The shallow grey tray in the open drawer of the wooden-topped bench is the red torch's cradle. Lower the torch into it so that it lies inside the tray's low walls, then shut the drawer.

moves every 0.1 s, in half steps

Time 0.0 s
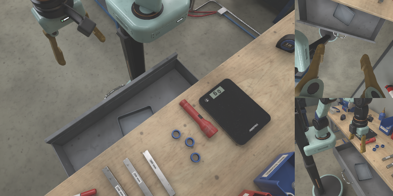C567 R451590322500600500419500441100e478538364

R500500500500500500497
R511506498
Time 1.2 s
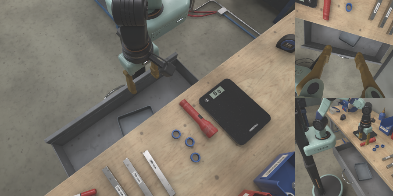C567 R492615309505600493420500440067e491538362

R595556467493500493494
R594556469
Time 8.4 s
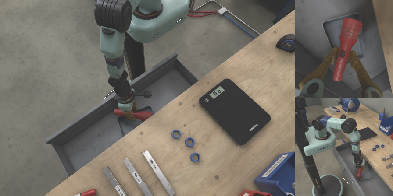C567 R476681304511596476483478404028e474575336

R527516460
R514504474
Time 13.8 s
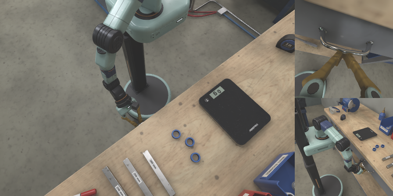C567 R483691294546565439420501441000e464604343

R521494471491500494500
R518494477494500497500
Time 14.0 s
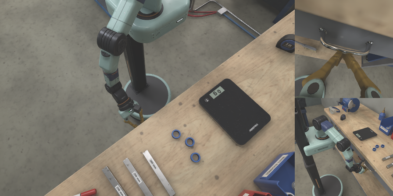C567 R485691290547562437420500441000e466606342

R515494480494500497500
R513494484
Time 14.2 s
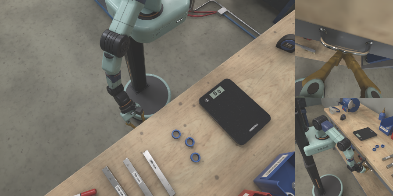C567 R487691287547560436420500441000e468607342

R505494495496500497500
hold
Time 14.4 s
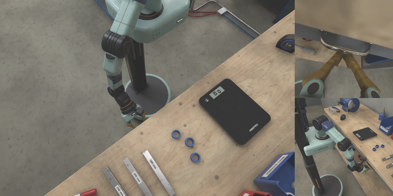C567 R488691287548560435419500441000e468608342

hold
R487494520500500500497
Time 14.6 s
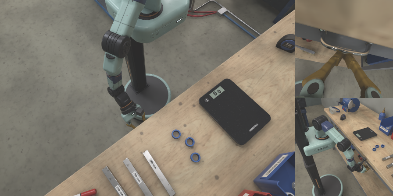C567 R488691287548559435419500441000e468608342

R468492543500500500540
R450484571500500500540
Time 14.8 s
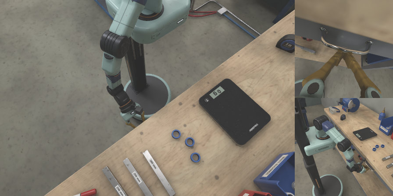C567 R486690289548559435420500441000e466607343

R439474583500500500540
R450478567500500498540
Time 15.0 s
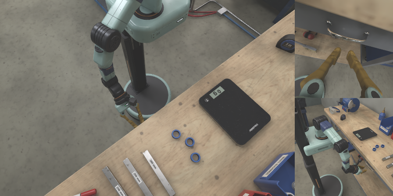C567 R479687298548559435419500441032e459603346

R469486541502498500540
R487494518502498500540
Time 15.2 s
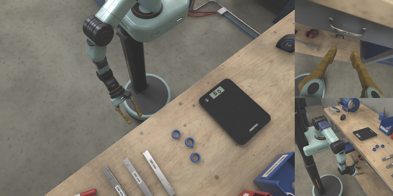C567 R475686303548559435419500441040e455601349

R497498508502500500540
R499500504500500500540
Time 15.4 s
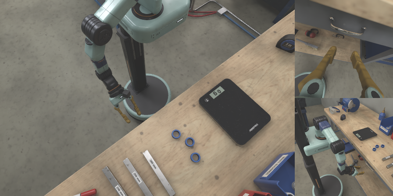C567 R475685304548559435419500441050e454601350

R499500504500500500540
R500500502500500500525
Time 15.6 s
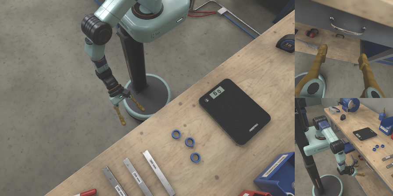C567 R475685304548559435419500441090e454601350

hold
hold
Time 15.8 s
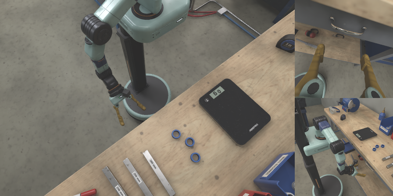C567 R475685304548559435419500441100e454601350

hold
R500500500
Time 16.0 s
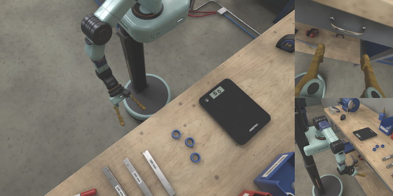C567 R475685304548559435419500441100e454601350

hold
hold
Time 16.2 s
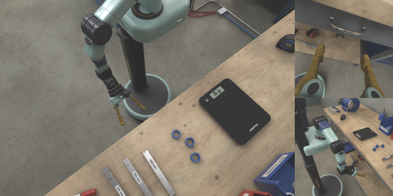C567 R475685304548559435419500441100e454601350

hold
hold
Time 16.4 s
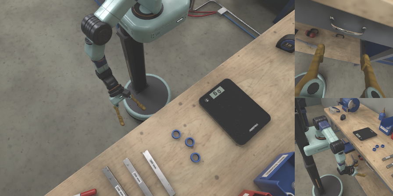C567 R475685304548559435419500441100e454601350

hold
hold
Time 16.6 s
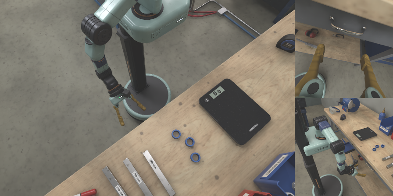C567 R475685304548559435419500441100e454601350

done
